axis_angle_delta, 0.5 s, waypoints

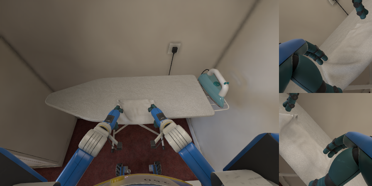R 401 -91 935, 34 8 -94, 91 24 35, 70, tips 15 4 124, 21 89 125, 4 89 125. L 401 95 936, 34 -9 -94, -91 24 -35, 70, tips 15 -4 124, 21 -89 125, 4 -89 125. Base. Head -3 51. Camera 127 -4 1492, 63 -3 -78, -5 -100 0

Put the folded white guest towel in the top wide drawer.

right position: -3.0 0.1 -3.6; rotation: 0.26 -0.96 0.01 34.8; gripper: 7.0; thumb: 0.0 0.0 0.0; index: 0.0 0.0 0.0
left position: -3.0 -0.1 -3.6; rotation: -0.26 -0.97 -0.01 34.4; thumb: 0.0 0.0 0.0; index: 0.0 0.0 0.0; middle: 0.0 0.0 0.0
base: 0.0 0.0 0.0
